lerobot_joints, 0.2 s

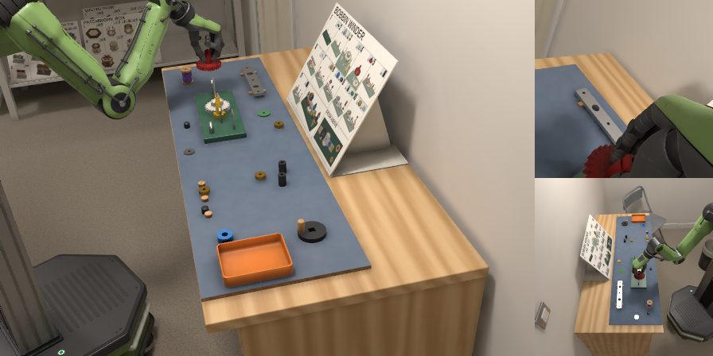R joints 26 3 117 -107 5, 544 -180 146, 0 0 -100, 100 -9 0, 9, tips 15 35 124, 24 59 125, 6 59 125, -10 43 56. Torso joints 700. Base. Camera -297 -1528 780, 50 67 -55, 77 -63 -6
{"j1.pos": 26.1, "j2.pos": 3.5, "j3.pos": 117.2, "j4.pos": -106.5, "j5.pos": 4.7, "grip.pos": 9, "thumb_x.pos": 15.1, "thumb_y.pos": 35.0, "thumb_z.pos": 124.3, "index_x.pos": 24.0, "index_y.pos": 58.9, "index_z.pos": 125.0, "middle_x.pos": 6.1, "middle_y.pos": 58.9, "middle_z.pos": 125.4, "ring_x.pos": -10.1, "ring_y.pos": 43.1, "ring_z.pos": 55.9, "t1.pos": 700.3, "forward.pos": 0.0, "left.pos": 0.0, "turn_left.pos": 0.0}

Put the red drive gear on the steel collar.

{"j1.pos": 26.0, "j2.pos": 3.4, "j3.pos": 117.2, "j4.pos": -106.6, "j5.pos": 4.7, "grip.pos": 0, "thumb_x.pos": 15.4, "thumb_y.pos": 44.8, "thumb_z.pos": 121.3, "index_x.pos": 23.0, "index_y.pos": 54.0, "index_z.pos": 123.4, "middle_x.pos": 5.9, "middle_y.pos": 53.9, "middle_z.pos": 123.4, "ring_x.pos": -10.1, "ring_y.pos": 43.2, "ring_z.pos": 56.0, "t1.pos": 700.3, "forward.pos": 0.0, "left.pos": 0.0, "turn_left.pos": -0.1}
